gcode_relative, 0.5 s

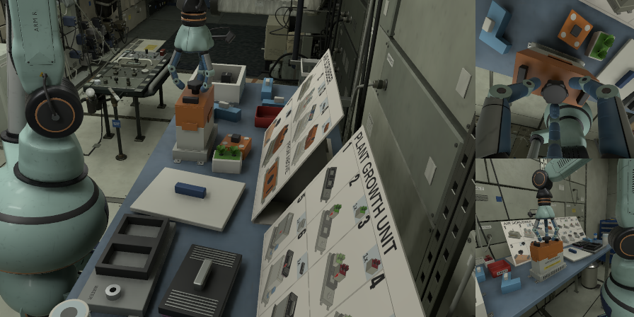R 302 -32 183, 0 0 -100, -73 -68 0, 52, tips 0 -34 147, 30 17 146, -30 17 146. Base. Camera -132 -975 573, 45 74 -51, 87 -50 3

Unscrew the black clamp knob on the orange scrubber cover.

G91 G1 X0.0 Y0.0 Z0.0 A0.0 B0.0 C-0.9 S29.6
M100 (thumb) 0.0 12.3 0.0
M100 (index) -9.7 -4.9 0.0
M100 (middle) 10.2 -5.0 0.0
